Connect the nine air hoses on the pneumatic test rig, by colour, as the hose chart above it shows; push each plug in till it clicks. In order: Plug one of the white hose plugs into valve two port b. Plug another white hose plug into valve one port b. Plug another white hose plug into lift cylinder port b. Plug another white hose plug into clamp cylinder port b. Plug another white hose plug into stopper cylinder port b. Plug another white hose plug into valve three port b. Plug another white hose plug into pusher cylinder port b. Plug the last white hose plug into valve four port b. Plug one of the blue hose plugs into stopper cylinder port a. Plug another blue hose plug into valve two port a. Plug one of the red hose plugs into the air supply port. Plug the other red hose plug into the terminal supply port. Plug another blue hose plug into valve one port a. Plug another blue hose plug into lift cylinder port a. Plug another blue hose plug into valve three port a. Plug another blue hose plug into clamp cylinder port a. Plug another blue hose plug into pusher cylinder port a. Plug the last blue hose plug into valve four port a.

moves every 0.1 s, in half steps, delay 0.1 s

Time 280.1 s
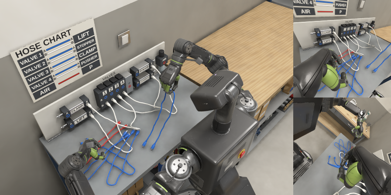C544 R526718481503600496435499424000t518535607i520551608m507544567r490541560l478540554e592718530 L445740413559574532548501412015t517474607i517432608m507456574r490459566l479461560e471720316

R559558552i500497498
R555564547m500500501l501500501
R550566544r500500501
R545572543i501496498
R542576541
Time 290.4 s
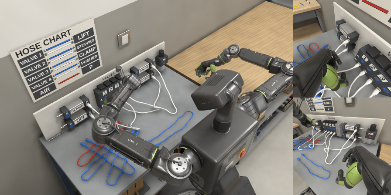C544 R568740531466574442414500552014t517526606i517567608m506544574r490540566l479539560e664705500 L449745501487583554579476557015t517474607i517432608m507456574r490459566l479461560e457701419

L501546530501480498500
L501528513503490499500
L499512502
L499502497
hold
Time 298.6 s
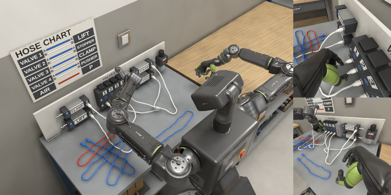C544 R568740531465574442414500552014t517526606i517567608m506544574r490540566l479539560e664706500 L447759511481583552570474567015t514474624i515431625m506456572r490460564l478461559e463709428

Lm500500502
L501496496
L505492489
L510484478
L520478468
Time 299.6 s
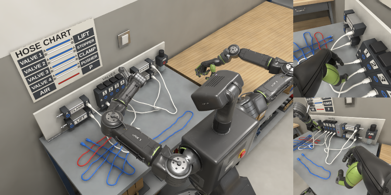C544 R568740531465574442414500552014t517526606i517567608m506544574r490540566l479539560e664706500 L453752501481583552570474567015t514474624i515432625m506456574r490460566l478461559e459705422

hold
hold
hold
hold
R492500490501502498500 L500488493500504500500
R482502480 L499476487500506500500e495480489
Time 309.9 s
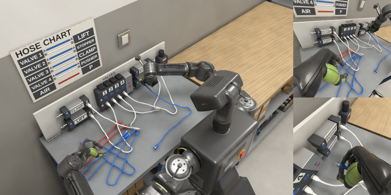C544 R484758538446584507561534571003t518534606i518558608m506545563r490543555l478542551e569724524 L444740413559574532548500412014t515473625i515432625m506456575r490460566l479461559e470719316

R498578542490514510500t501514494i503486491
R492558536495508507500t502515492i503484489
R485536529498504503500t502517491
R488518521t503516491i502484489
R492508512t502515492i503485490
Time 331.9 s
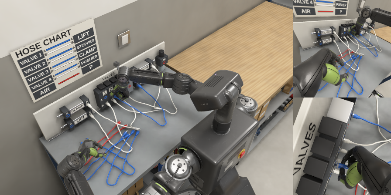C544 R442760517429569487556567548002t515533607i519557609m507545563r490543555l478542551e537717497 L444740413559574532548500412014t515473625i515432625m506456575r490460566l479461559e470719316

R513500492503502502500e517500524
R517502485507502507500t503513493i503483490m500500499
R517504485507500507500t502509495i502487493m500501499
R512502489505500506500i502486493
Rt503511494i502484491
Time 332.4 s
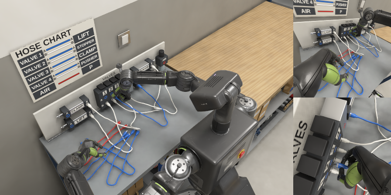C544 R445761515426567491554567551003t516533607i521556610m507545562r490543555l478542551e543719504 L445740413559574532548500412014t515473625i515432625m506456575r490460566l479461559e470720316

R504500498t502508496i499487493
Rt502508495
hold
hold
hold
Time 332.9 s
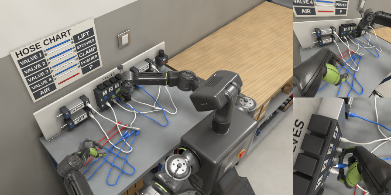C544 R445762514425566491554567551002t515533608i527555610m507546562r490543555l478542551e543719505 L444740413559574532548500412014t515473625i515432625m506456575r490460566l479461559e470720316

hold
R506496499
hold
R503496499
hold
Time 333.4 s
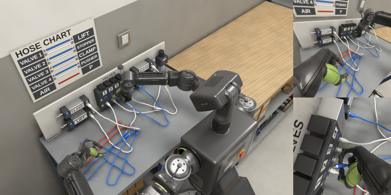C544 R446761514425566491554567551002t515533608i527554610m507546562r490543555l478542551e543719505 L444740413559574532548500412014t515473625i515432625m506456575r490460566l479461559e470720316

hold
hold
R508496496504496498500
R515494486509490494500
R526488469516478487500
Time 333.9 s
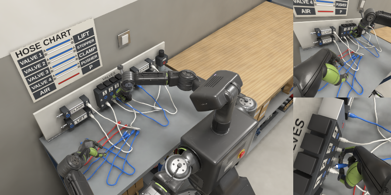C544 R447761513427568491553564555002t515533608i527554610m507546562r490543555l478542551e544718505 L444740413559574532548500412014t515473625i515432625m506456575r490460566l479461559e470720316

R534484453524466480500
R540484438526460479500t503510494m500499501
R543486430527456482500t504512493i494488492e509474508
R542488425527454485500t504514492i494486491
R542490422525454488500t504515491i496484489
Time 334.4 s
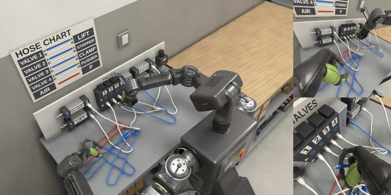C544 R458758496444582485534539586002t515533608i520556610m507545563r490543555l478542551e547713508 L444740413559574532548500412014t515473625i515432625m506456575r490460566l479461559e470719316

R542498425523456491500t503516490i502480486
R546504430522458493500t503518489i504478484e505484503
R550514430521460495500
R554520432521464498500t503518489
R554528435520466499500
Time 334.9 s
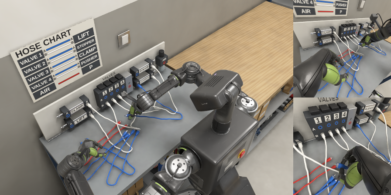C544 R471761476455588485500517598002t516533607i518556610m507545563r490543555l478542551e548710510 L444740413559574532548500412014t515473625i515432625m506456575r490460566l479461559e470719316

R553532440517466500500e500498500
R556536446514468500500
R558540455513472502500t501516490i504480485
R557548466511476502500t500513492i504482487
R556554475507480500500t501515491i504480486e504540505
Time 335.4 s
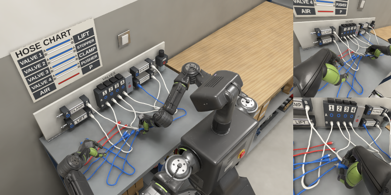C544 R486772463458589485472503596002t514533607i519556610m507545563r490543555l478542551e549713510 L444740413559574532548500412014t515473625i515432625m506456575r490460566l479461559e470720316

R548554482506486499500t502517490i504479485e507554507
R538550487504490501500t502517489i504478484e510564507
R523542491502494501500t502513492i504482487e511564502
R512530496t502509495i502486492m500501499
R506518499500498500500t502508495i502487492
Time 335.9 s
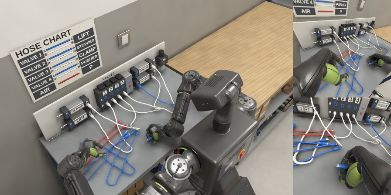C544 R494785460459590484464500593002t512533608i519556609m507545563r490543555l478542551e551727512 L444740413559574532548500412014t515473625i515432625m506456575r490460566l479461559e470719316

R503508499t502506497i502490495
R503504499500500500500t501502499i500496498m500499501
Rt500499500i499501500m500499501
Rt499496501i498502500
Rt499494501i499504499
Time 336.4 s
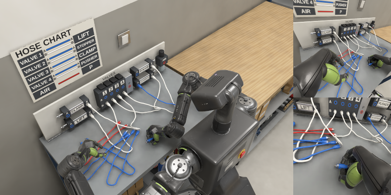C544 R494786460459590484463500593004t513532607i519558610m507545563r490543555l478542551e552728512 L444740413559574532548500412014t515473625i515432625m506456575r490460566l479461559e470719316

Rt500487500i498516497m500499505r500498504l500498504
Rt502485500i497517497m500498507r500499503l500499503
Rt504486499i498510498m500499509r500498507l501498506
Rt504490499i499501500r500499504l500500504
Rt504494499i500497500m500501504r500499504
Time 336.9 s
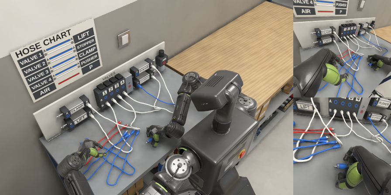C544 R494786459459590484463500593026t517517607i517573607m507543572r490540562l479540556e552728512 L444740413559574532548500412014t515473625i515432625m506456575r490460566l479461559e470719316

Rt502498499r500500504l500500502
Rm500500502r500500505
Rt499504499i500499500r500500505
Rt499507499r500500505l500500501
hold
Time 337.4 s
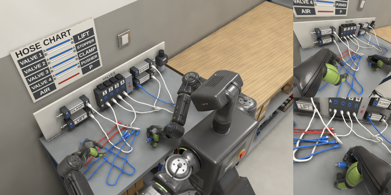C544 R494786459459590484463500593023t518519606i517571607m507543574r490540567l478540558e551728512 L444740413559574532548500412014t515473625i515432625m506456575r490460566l479461559e470719316

Rt499505500r499501502l501499501
Rm499500500
Rr499501500
hold
Rr500501499
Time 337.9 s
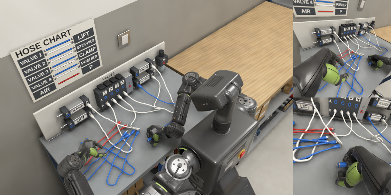C544 R494786459459590484463500593018t517524606i517570608m506543574r489540568l479539559e551728512 L444740413559574532548500412014t515473625i515432625m506456575r490460566l479461559e470719316

hold
Rr501501498
R502498501
R502484501500498500500m501501500r501500498
R505470503500494500500t500501500
R518458512499476502500t500503499i500497499m500500499r500499499
R531454521500458500500t500502500i500497500m500499500e572444557
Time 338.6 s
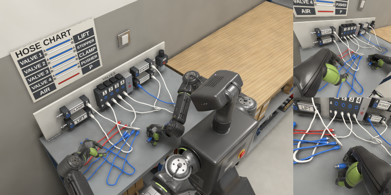C544 R495782460460590482459500591018t517524606i517570607m506544574r491541566l479539559e555724515 L444740413559574532548500412014t515473625i515432625m506456575r490460566l479461559e470719316

R535462524500456500500t500504499i500496499m500499499r499500499e580446553
R526474518500464500500t500500501i500500501m500500501r499500500e571464539
R516484509500478500500t500502499i500497499m500500499r500500499e541484518
R506494502t500498501i500500501m500500501r500500501e513494506
Rt500499500e500498500
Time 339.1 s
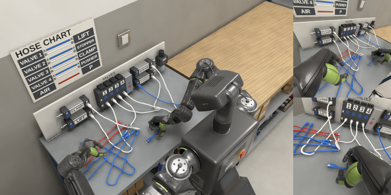C544 R501775464467590472434500575013t517527606i517567607m506543574r490540566l479539559e570715524 L445739413559574532547500412014t515473625i515432625m506456575r490460566l479461559e470719316

hold
R503498499499500502500i500501500
hold
R498502499500498500500
R490510493500492500500
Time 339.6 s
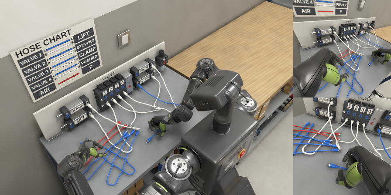C544 R501775464467590471433500575014t517526606i517568608m506543574r490540566l479539559e570716524 L444740413559574532548500412014t515473625i515432625m506456575r490460566l479461559e470719316

R479522488499486502500
R468534483499480502500
R468538483500480500500e481518492
R481534489500486500500e487518494
R493524495e496514499
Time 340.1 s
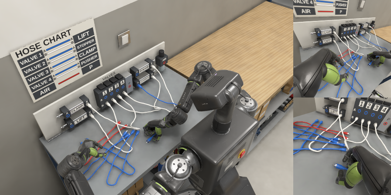C544 R494783460472590466423500564014t517526606i517568608m506543574r490540566l479539559e567721522 L444740413559574532548500412014t515473625i515432625m506456575r490460566l479461559e470720316

R499514497499498502500
R501508498
R503502499
Rm500501500
Rt501505500i501495500
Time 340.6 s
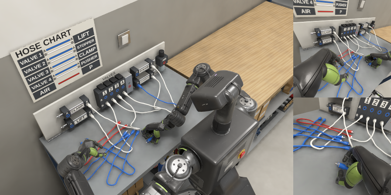C544 R493786459472589465422500563014t517526606i517568608m506543574r490540566l479539559e566722522 L445740413559574532548500412014t515473625i515432625m506456575r490460566l479461559e470720316

hold
Ri500495500m500500501
Ri500495500
Rt500501500i500495500
Rt500497500i501495500
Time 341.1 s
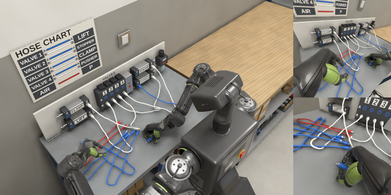C544 R493786459472590465422500563007t518531606i518561608m506544574r490540566l479539559e566722522 L444740413559574532548500412014t515473625i515432625m506456575r490460566l479461559e470720316

Ri501495500
Rt499500500i500499500
Rt500508498i501495497m500500499r500500498l500501499
Rt501515494i502490493m500500497r500500497l500500498
Rt502518491i503485490l501500497
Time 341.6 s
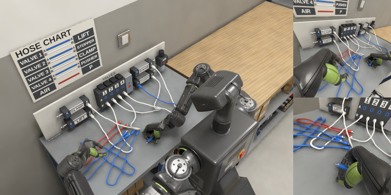C544 R493787459472590465422500563004t518531606i519557607m506544574r490540565l479539559e566722522 L444740413559574532548500412014t515473625i515432625m506456575r490460566l479461559e470720316

Rm500500497r500500497l501500497
Rt502517492i503484490m500500497r500500497
R503490499t501512494i502487493m500500497r500500497l500500498
R503480499t500507497i501491496m500500497r500500497l500500498
R503468502t500506497i501492496m500500497l500501498
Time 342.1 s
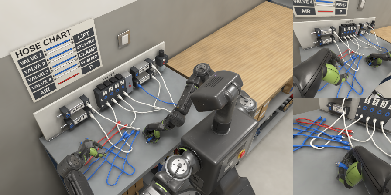C544 R493786459472590465422500563002t518534606i519557608m507544568r490540561l479539555e567721522 L444740413559574532548500412014t515473625i515432625m506456575r490460566l479461559e470720316

R503462502m500500497r500501497l500501498
R504466501i502491495m500500497l500501498e498474499
R503476499e497476498
R503488499m500501498r500501498l500501498
hold
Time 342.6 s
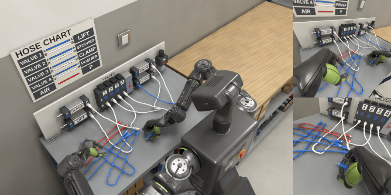C544 R494778459472590465422500563002t518533606i519558608m507544564r490541558l478540552e567716523 L444740413559574532548500412014t515473625i515432625m506456575r490460566l479461559e470720316

R502496501
Rm500500499r499501499l500501500
hold
hold
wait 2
R498494503500506500500
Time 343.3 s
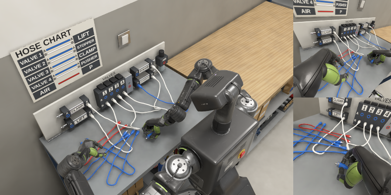C544 R493778459472589465422500563003t518533606i519558608m507545563r490542556l478542551e567716523 L444740413559574532548500412014t515473625i515432625m506456575r490460566l479461559e470720316

R489488505500512500500
R473478511500526500500
R458468519500540500500
R449458528501552503500t501507496i502490494r500501500e443484463
R446454533501558503500e441480459
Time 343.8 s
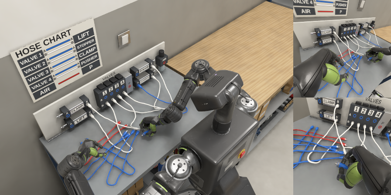C544 R486773463465589472439500579003t517533606i519558608m507545563r490542556l478542551e558714518 L444740413559574532548500412014t515473625i515432625m506456575r490460566l479461559e470720316

R447456541500560500500t501506497i501491495e447482461
R451460551500558500500t501508496i500489494e454488464
R455464559502556501500t501507496i500490494e461490466
R459464564501556503500t501506497i502491495e463488465
R461458563496554502500
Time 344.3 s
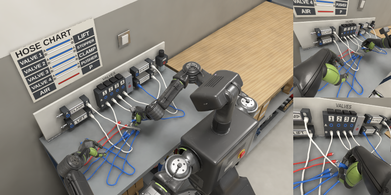C544 R471762477455589495490500599003t518533606i518557608m507545563r490543556l478542551e547710508 L444740413559574532548500412014t515473625i515432625m506456575r490460566l479461559e470720316

R462448559491552503500
R466438557479548505500t501507496i502490494
R466432559468546512500t501509495i502488493
R467448562458546519500t501511494i502487492
R467474562454546524500t502513493i501485490e502508501
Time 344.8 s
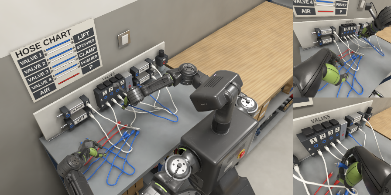C544 R460747494449586500536521591002t518534606i522557608m507545563r490543556l478542551e543708504 L444740413559574532548500412014t515473625i515432625m506456575r490460566l479461559e470720316

R470516557457542527500t503514492i500484489
R474550552463538526500t503516491i504483489
R474562548471532521500
R475556543478526519500
R477540533487516513500
